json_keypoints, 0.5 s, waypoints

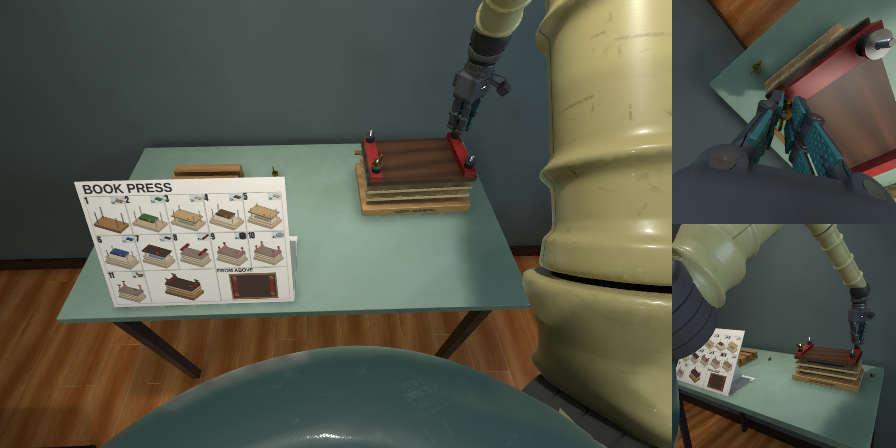R 787 -541 192, 1 0 -100, -43 90 0, 14. Head -14 52. Camera 124 -19 722, 60 -15 -78, -25 -97 0
{"arm": {"points": [786.1, -541.7, 312.0, 794.2, -556.5, 192.0, 779.9, -526.1, 192.0]}, "head": [-0.251, 0.902]}

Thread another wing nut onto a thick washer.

{"arm": {"points": [785.8, -541.5, 312.4, 784.2, -552.3, 192.5, 788.0, -532.7, 192.3]}}
